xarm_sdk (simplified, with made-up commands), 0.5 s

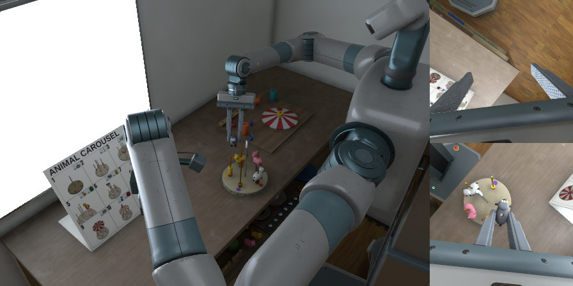R 521 -114 930, -13 31 -94, 93 37 0, 25. L 384 481 1154, 0 0 -100, -55 83 0, 128. Base. Camera 19 877 1818, 39 -67 -63, -86 -50 -1
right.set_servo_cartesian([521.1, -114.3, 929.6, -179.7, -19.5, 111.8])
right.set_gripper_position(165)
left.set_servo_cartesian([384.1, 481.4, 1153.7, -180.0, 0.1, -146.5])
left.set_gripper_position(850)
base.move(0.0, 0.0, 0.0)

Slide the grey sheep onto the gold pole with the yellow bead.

right.set_servo_cartesian([512.9, -73.8, 909.2, -180.0, -19.9, 115.8])
right.set_gripper_position(105)
left.set_servo_cartesian([383.9, 481.1, 1153.9, -179.9, 0.1, -146.5])
base.move(0.0, 0.1, 0.0)
